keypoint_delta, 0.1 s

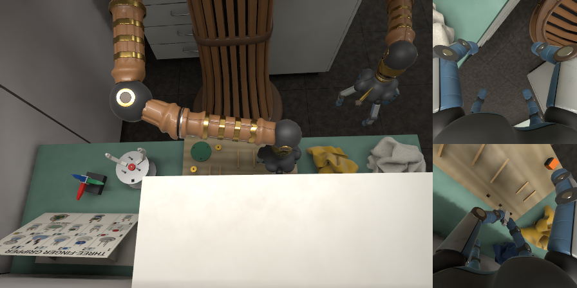R 110 990 271, 0 100 0, 100 0 -5, 8, tips 0 -15 178, 122 0 174, 0 13 178, -116 0 177. L 457 1017 514, 0 100 0, -100 0 2, 150, tips 0 85 179, 85 0 179, 0 -84 179, -84 0 179. Base. Camera 1125, -10 94 34, 99 10 0

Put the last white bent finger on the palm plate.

R496460516508499504490499497t500513492i495500503m500481488r500500500 L500500500496500501505500501t500500500i500500500m500500500r500500500
